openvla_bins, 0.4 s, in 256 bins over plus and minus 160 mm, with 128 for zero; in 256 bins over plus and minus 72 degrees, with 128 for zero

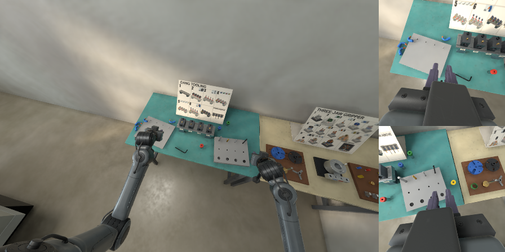R 379 164 706, 27 -8 96, 95 19 -25, 20. L -189 34 781, 4 -13 99, 97 25 -1, 20. Base. Head 15 60. Camera 1794, 0 -51 -86

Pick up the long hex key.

128 128 128 128 128 128 54 132 133 135 124 127 140 75 128 128 128 128 128
